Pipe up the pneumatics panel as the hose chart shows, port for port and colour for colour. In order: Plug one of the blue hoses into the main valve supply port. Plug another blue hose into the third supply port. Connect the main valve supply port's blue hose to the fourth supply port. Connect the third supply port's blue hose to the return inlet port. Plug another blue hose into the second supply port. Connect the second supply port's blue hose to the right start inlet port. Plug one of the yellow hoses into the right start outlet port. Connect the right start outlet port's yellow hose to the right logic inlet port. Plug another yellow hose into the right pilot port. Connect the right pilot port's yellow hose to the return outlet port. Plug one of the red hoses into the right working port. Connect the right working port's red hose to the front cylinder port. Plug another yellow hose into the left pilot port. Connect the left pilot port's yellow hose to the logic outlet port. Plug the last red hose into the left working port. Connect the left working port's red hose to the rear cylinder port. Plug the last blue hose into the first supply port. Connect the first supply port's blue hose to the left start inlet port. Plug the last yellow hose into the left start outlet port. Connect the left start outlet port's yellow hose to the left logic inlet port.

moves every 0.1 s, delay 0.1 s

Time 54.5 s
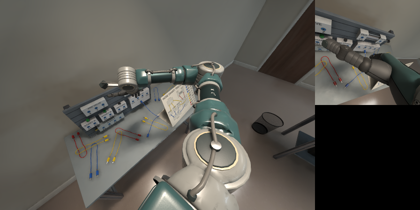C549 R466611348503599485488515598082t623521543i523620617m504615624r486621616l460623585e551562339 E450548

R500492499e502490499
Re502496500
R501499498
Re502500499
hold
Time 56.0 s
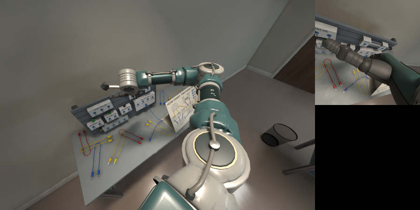C549 R466613348503599485488515598082t623521543i523620617m504615624r486621616l460623585e551562339 E450548

B502463546
B502459550
B503457553
B503454556
B503453558
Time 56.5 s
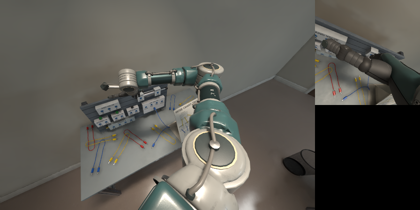C549 R466613348503599485488515598082t623521543i523620617m504615624r486621616l460623585e551562339 E450548

B503451560
B503450562
B504449563
B504449563
B503449562
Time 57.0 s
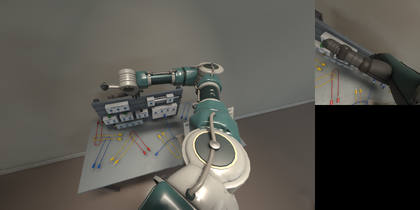C549 R466613348503599485488515598082t623521543i523620617m504615624r486621616l460623585e550562339 E450548

B503450562
B503451561
B503453559
B503455556
B503457553
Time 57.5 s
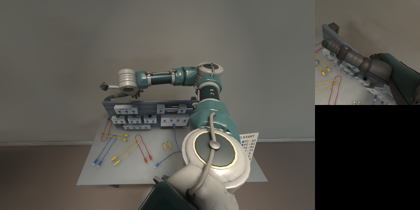C549 R465613348503599485488515598082t623521543i523620617m504615624r486621616l460623585e551562336 E450548

B502459550
B502462547
B502465543
B501469538
B501473533
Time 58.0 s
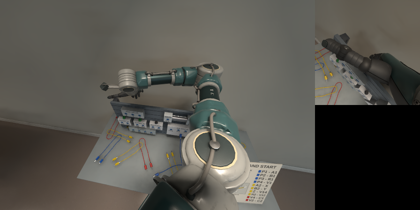C549 R466613348503599485488515598082t623521543i523620617m504615624r486621616l460623585e550562338 E450548

B501477528
B501481523
B500486518
B500491512
B500496506
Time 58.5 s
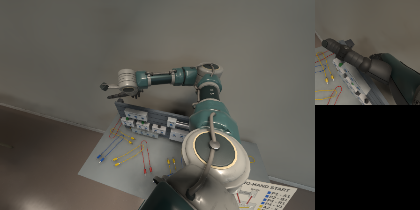C549 R466613347503599485488515598082t623521543i523620617m504615624r486621616l460623585e550562338 E450548

hold
hold
hold
hold
R515503500498503500500
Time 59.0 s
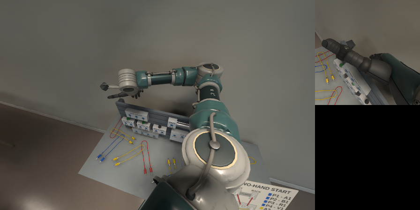C549 R466613348503599485488515598082t623521543i523620617m504615624r486621616l460623585e551562339 E450548

R529506501496505500500
R539508501494507500500
R543510501493508500500
R544513501491510500500
R543515501489510500500
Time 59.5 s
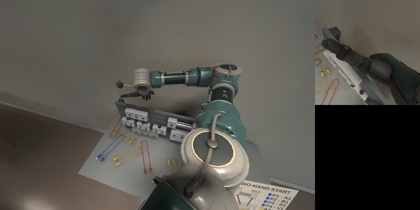C549 R485618349500596474501526596082t623521543i523620617m504615624r486621616l460623585e568559331 E450548

R542517501488511500500
R541519500488511501500
R539520500487511502500
R536520500487510502500
R531517500489509502500
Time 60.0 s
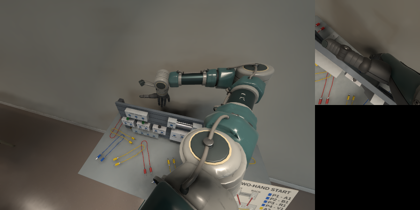C549 R505629349491588453518548586082t623521543i523620617m504615624r486621616l460623585e581553321 E450548

R524513499492507502500
R514507498495504501500
hold
hold
R499499499
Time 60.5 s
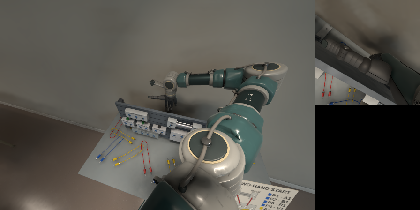C549 R512632349486583446523556580082t623521543i523620617m504615624r486621616l460623585e584551318 E450548

hold
hold
R500500498
hold
R499500498
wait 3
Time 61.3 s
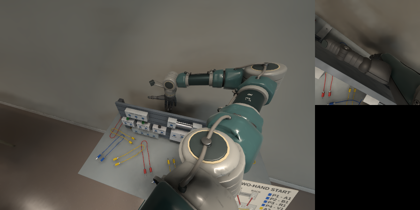C549 R512632349486583446523556580082t623521543i523620617m504615624r486621616l460623585e584552318 E450548

Rt495513505
Rt493522509
Rt488531514
Rt488526512
hold
hold
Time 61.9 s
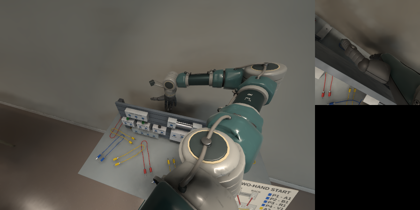C549 R512632349486583446523556580049t611554557i523620617m504615624r486621616l460623585e584552318 E450548

hold
Rt500501499
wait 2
R503514495497500501500
R506528493493500501500t500501499
R508536492491500501500
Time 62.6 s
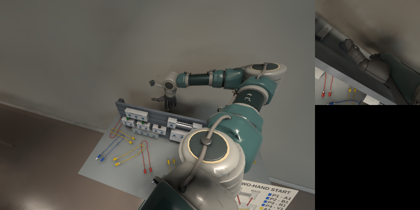C549 R512634348486582445522557579044t608559558i523620617m504615624r486621616l460623585e584552318 E450548

R507538492491499502500
R507539491491499502500t500500499
R507538492492500502500
R506538493494500501500
R504539495496500501500
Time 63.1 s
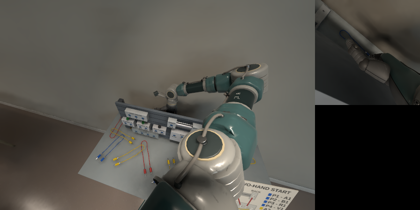C549 R517656344484570431519571568043t608560556i523620617m504615624r486621616l460623585e577557324 E450548

R502540496498500500500t500500501
R501539498499500500500t500500501
R500535499
R500529498
R500517498
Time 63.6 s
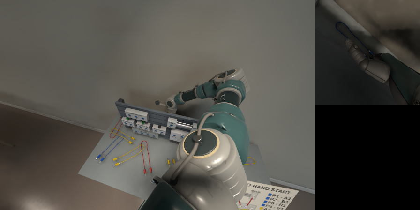C549 R517675343484567428518574564043t608559557i523620617m504615624r486621616l460623585e570564329 E450548

Rt500500499
hold
hold
Rt500500501
R500501499t500500501
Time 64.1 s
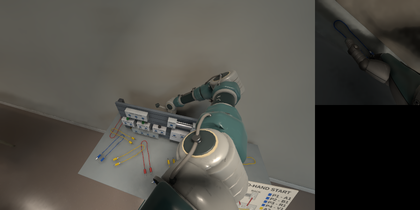C549 R518679343484567428519574565043t608559557i523620617m504615624r486621616l460623585e569566330 E450548

R500510499t500501500e491504505
R500519498t500500499
R499524499
R501526497
R501526498
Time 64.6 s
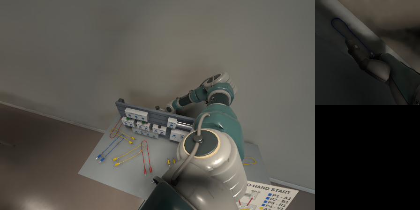C549 R518689342484567428519574565043t608560556i523620618m504615624r486621616l460623585e563571332 E450548

R501524498t500500501
R500520498
R500515499t500501500
R500508499
R500503498t500500499
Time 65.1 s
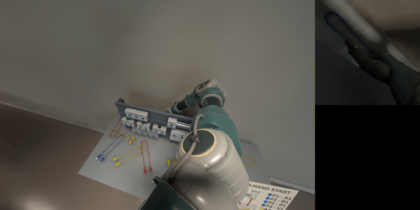C549 R518699342484567428519574565043t608560557i523620618m504615624r486621617l460623585e558578333 E450548

hold
R500499498500499500500t500499500
hold
R500499499t500500501
R500499498
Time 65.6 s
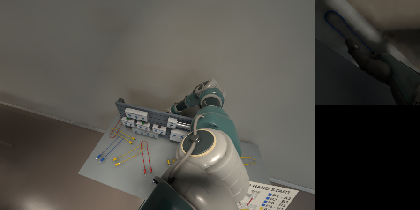C549 R518699342485567428518574565043t608559556i523620618m504615624r486621617l460623585e558578333 E450548

R498498492497500501500t500501500
R496497486493500502500
R495497483490500503500
R495497483490500503500
R496497483491500502500
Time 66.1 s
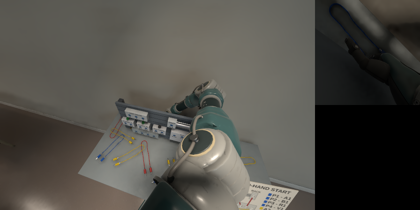C549 R516698337483559421516581557042t608560557i523620618m504615624r486621617l460623585e558579332 E450548

R496498485492500502500
R498499491495500501500
Rt500499500i500501499
R500499497i500503498
Ri500506496
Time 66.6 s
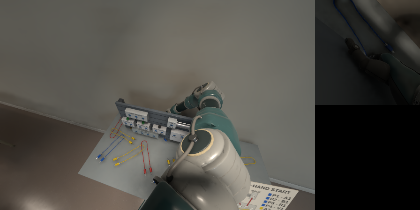C549 R515697332482551416514586549042t608560557i523619618m504615624r486621617l460623585e557581332 E450548

Ri500508495
R500499500501500500500i500508495
R502497508505500499500t500501499
R505494517511500497500t505491495i501506495
R508483523514500496500t501499498i501501499
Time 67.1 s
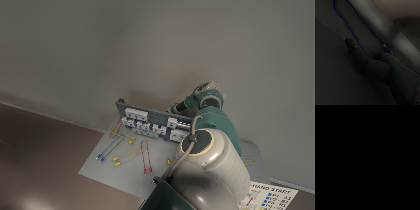C549 R516696336483557420516582555048t609558555i523627613m504615624r486621617l460623585e559579332 E450548

R508470522514500496500t499502500i500495503
R505457515511500497500t497505503i500496503
R502449507506500498500t498503502i500498501
R501446502
R500445499501500500500t500500501
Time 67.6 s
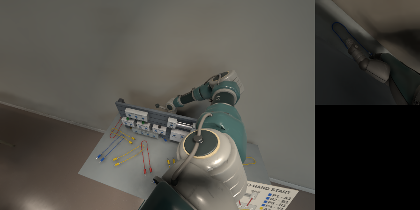C549 R518677344485570431519571568043t608560556i523620617m504615624r486621617l460623585e568566330 E450548

R498445499502500500500
R496445500503500500500
R493445502505500499500
R490446503508500499500
R485448503510499498500e513494489
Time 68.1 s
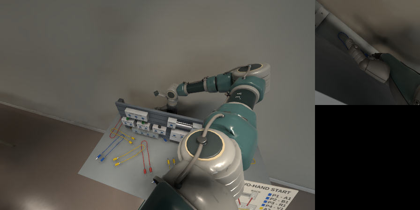C549 R515646346486577438521563575043t608560557i523620617m504615624r486621617l460623585e582553320 E450548

R481450502511498498500
R471455501513494498500
R463462500515490497500
R455469498516488497500
R452473497516487498500
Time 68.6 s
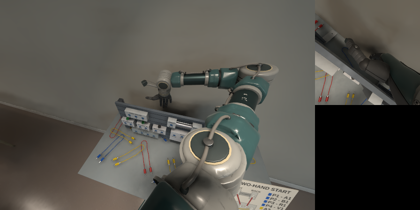C549 R500624349495591460513541591043t608560557i523620617m504615624r486621617l460623585e579555323 E450548

R450477496514487499500
R450480495512488499500
R452485494510489500500e463509522
R456488493508491500500e464504519
R463491494506493500500
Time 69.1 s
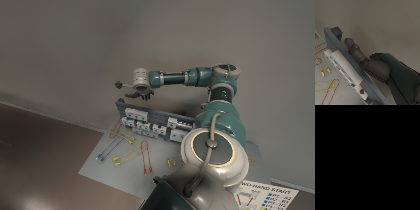C549 R478616348502598479495522598043t608560557i523620617m504615624r486621617l460623585e563560333 E450548

R470493495505494501500
R483496497
hold
hold
R501499498
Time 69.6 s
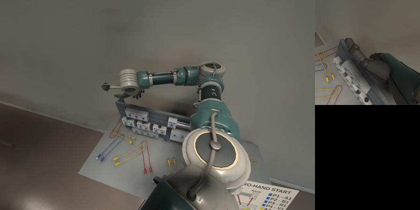C549 R467614347503599484488516598043t608560557i523620617m504615624r486621617l460623585e552561338 E450548

hold
hold
B500502498
B500507492
B500515482
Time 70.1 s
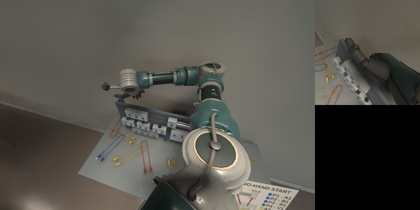C549 R467614347502599484488516598043t608560557i523620617m504615624r486621617l460623585e552561338 E450548

B501524471
B501532462
B501540453
B502546446
B503552438
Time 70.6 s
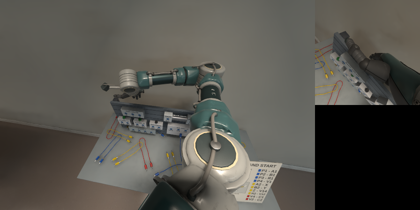C549 R467613346502599484488516598043t608560557i523620617m504615624r486621617l460623585e550561341 E450548

B503557432
B504561426
B505564422
B505567419
B505569418
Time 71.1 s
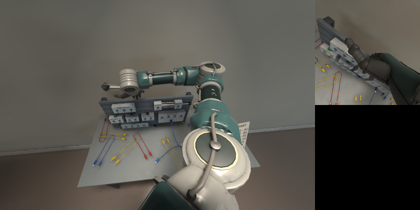C549 R467613347502599484488516598043t608560557i523620617m504615624r486621617l460623585e550561342 E450548

B505570417
B505569417
B505567419
B505565422
B504562425
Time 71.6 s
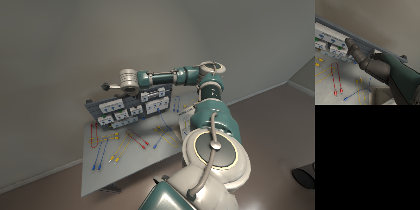C549 R467613347502599484488516598043t608560557i523620617m504615624r486621617l460623585e550561343 E450548

B503558430
B503552437
B502547444
B502540452
B501533460
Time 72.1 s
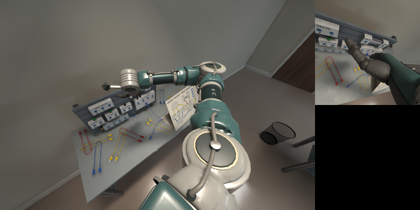C549 R467614347502599484488516598043t608560557i523620617m504615624r486621617l460623585e553561339 E450548

B501525469
B500518479
B500509489
hold
hold
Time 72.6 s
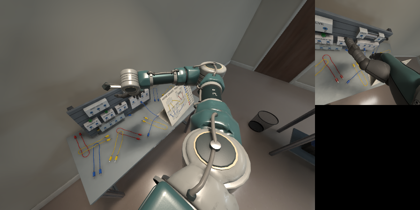C549 R468613348502599484488516598043t608560557i523620617m504615624r486621617l460623585e553561339 E450548

hold
hold
hold
hold
hold
